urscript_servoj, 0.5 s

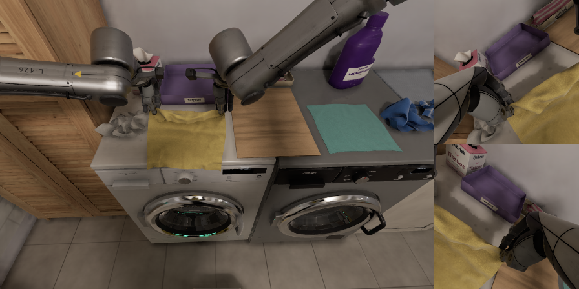R joints 119 36 -124 114 66 -46 113, 635 -12 133, -10 -1 -99, 99 0 -10, 0, tips 18 48 132, 25 60 135, 6 59 134, -11 57 131. L joints 83 66 -86 123 58 -68 84, 633 193 135, -11 0 -99, -99 0 11, 0, tips 18 -46 133, 25 -60 136, 6 -58 134, -11 -54 132. Torso joints 702. Base. Head 0 49. Camera 134 1 548, 66 0 -76, 0 -100 0
servoj([2.0760, 0.6257, -2.1642, 1.9932, 1.1601, -0.8006, 1.9755]) # right
rq_move(255) # right
set_thumb([0.018, 0.048, 0.132]) # right
set_index([0.025, 0.060, 0.135]) # right
set_middle([0.006, 0.059, 0.134]) # right
set_ring([-0.011, 0.057, 0.131]) # right
servoj([1.4438, 1.1495, -1.5035, 2.1454, 1.0105, -1.1949, 1.4655]) # left
rq_move(255) # left
set_thumb([0.018, -0.046, 0.133]) # left
set_index([0.025, -0.060, 0.136]) # left
set_middle([0.006, -0.058, 0.134]) # left
set_ring([-0.011, -0.054, 0.132]) # left
set_torso([0.702])
set_base([0.000, 0.000, 0.0000])
set_head([0.0002, 0.8514])

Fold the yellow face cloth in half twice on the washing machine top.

servoj([2.0690, 0.6242, -2.1647, 1.9847, 1.1524, -0.7997, 1.9761]) # right
set_thumb([0.019, 0.059, 0.127]) # right
set_index([0.023, 0.051, 0.132]) # right
set_middle([0.006, 0.056, 0.133]) # right
servoj([1.4380, 1.1485, -1.5038, 2.1429, 0.9925, -1.1902, 1.4712]) # left
set_thumb([0.019, -0.062, 0.126]) # left
set_index([0.023, -0.048, 0.131]) # left
set_middle([0.006, -0.055, 0.133]) # left
set_base([0.000, 0.000, 0.0002])
